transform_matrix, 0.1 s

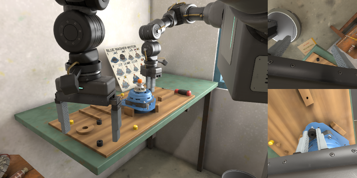R 420 -360 95, 0 0 -100, -82 57 0, 21. L 420 271 205, 0 0 -100, 100 1 0, 110. Base. Camera 217 611 430, 27 -91 -32, -96 -29 -1
right matrix: -0.568 -0.823 0.003 0.420 -0.823 0.568 0.002 -0.360 -0.004 -0.001 -1.000 0.095; gripper: 0.021
left matrix: -0.006 1.000 0.000 0.420 1.000 0.006 -0.002 0.271 -0.002 0.000 -1.000 0.205; gripper: 0.110
base: 0.000 0.000 0.000

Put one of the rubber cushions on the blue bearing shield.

right matrix: -0.568 -0.823 0.003 0.419 -0.823 0.568 0.002 -0.361 -0.003 -0.001 -1.000 0.088; gripper: 0.013
